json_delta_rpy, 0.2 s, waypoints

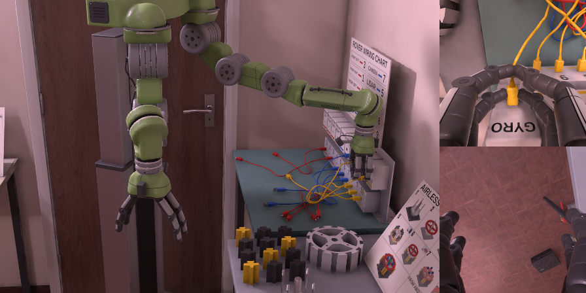R 296 -618 265, 0 0 -100, 100 7 0, 126, tips 18 -74 147, 18 74 147, -18 74 147, -18 -74 147. L 684 110 156, 0 -1 -100, -38 92 0, 0, tips 18 6 144, 18 -4 143, -18 -13 146, -18 13 146. Base. Camera 848 -1629 918, -33 87 -37, 93 36 1

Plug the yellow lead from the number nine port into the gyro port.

{"right": {"position": {"x": 0.4, "y": 0.6, "z": 0.3}, "rotation": {"roll": -0.2, "pitch": 0.1, "yaw": 0.4}}, "left": {"position": {"x": 6.1, "y": 2.8, "z": 2.4}, "rotation": {"roll": 0.0, "pitch": -0.5, "yaw": 0.1}, "thumb": {"thumb_x": 0.0, "thumb_y": -11.0, "thumb_z": -6.0}, "index": {"index_x": 0.0, "index_y": 16.0, "index_z": -9.0}, "middle": {"middle_x": 0.0, "middle_y": 24.9, "middle_z": -12.9}, "ring": {"ring_x": 0.0, "ring_y": -26.1, "ring_z": -13.0}}, "base": {"forward": 0.0, "left": -0.1, "turn_left": 0.0}}
